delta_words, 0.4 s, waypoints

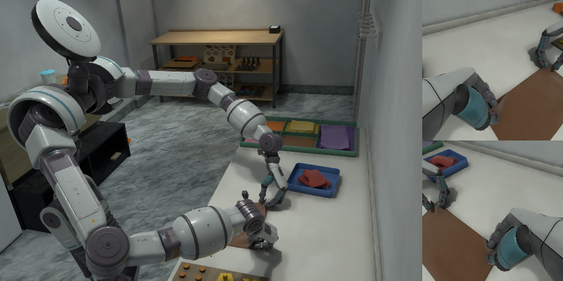R 88 994 1108, -37 82 44, 92 38 7, 7, tips 22 45 153, 30 73 154, 6 71 154. L 159 993 1349, -55 82 -18, -74 -38 55, 8, tips 21 -44 154, 29 -73 155, 6 -72 155. Base. Camera 1024, -3 45 89, 100 7 0

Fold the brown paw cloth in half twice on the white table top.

R right 2 up 1 open 6t500496500i500502500m500506500 L right 2 up 1 open 5t500504500i501498500m500495500
